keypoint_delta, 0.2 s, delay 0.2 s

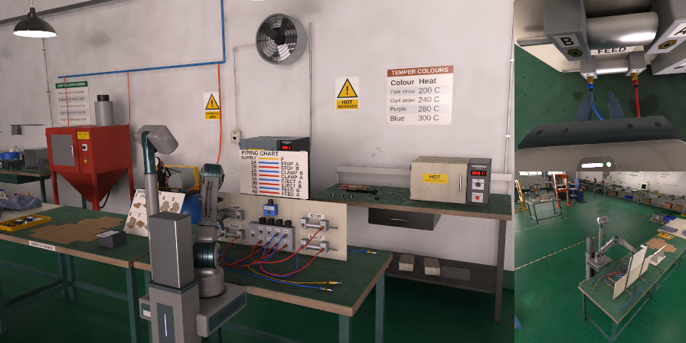R -231 687 2343, 25 87 43, 87 0 -50, 26. Base. Camera 1625, 0 16 99, 100 3 0

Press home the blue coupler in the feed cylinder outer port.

R485534515500499500500499500 B500500500
